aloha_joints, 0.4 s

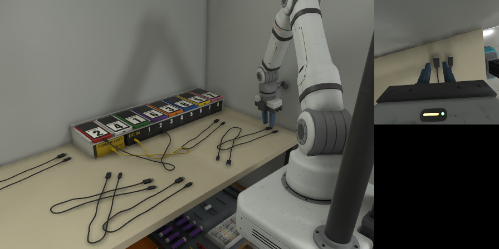R joints 38 38 109 -18 29 77, 455 -348 32, -3 -17 -98, -99 15 0, 28. Torso joints 544. Base. Camera -250 708 600, 69 -58 -43, -65 -76 0
[0.658, 0.667, 1.910, -0.322, 0.504, 1.338, 0.25, 0.544, 0.000, 0.000, 0.000]

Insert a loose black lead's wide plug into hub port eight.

[0.657, 0.688, 1.912, -0.336, 0.483, 1.354, 0.25, 0.544, 0.000, 0.000, 0.000]
